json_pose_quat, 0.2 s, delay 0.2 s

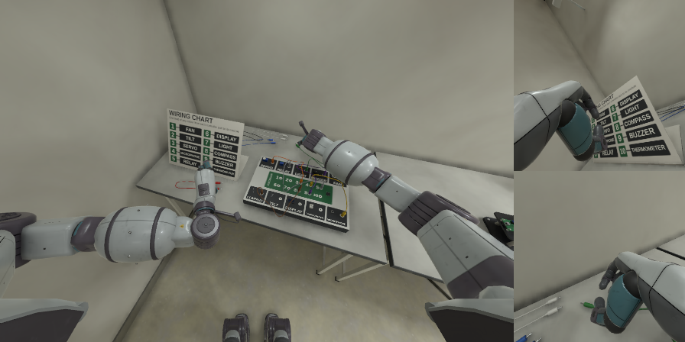R 889 -274 82, 52 31 -80, 50 -87 -1, 9, tips 24 38 133, 26 79 136, 9 54 93. L 555 193 194, 76 21 -62, -60 -16 -79, 6, tips 24 -40 133, 26 -77 135, 9 -54 92. Base. Head 0 51. Camera 133 0 740, 63 0 -78, 0 -100 0
{"right": {"position": [0.889, -0.274, 0.082], "rotation": [0.087, -0.916, -0.243, -0.308], "gripper": 0.009, "thumb": [0.024, 0.038, 0.133], "index": [0.026, 0.079, 0.136], "middle": [0.009, 0.054, 0.093]}, "left": {"position": [0.555, 0.193, 0.194], "rotation": [0.349, -0.714, 0.547, -0.263], "gripper": 0.006, "thumb": [0.024, -0.040, 0.133], "index": [0.026, -0.077, 0.135], "middle": [0.009, -0.054, 0.092]}, "base": [0.000, 0.000, 0.000], "head": [0.000, 0.888]}

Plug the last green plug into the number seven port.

{"right": {"position": [0.889, -0.273, 0.033], "rotation": [0.064, -0.920, -0.178, -0.343], "thumb": [0.025, 0.037, 0.133]}, "left": {"index": [0.026, -0.078, 0.135], "middle": [0.009, -0.055, 0.093]}, "head": [-0.001, 0.885]}
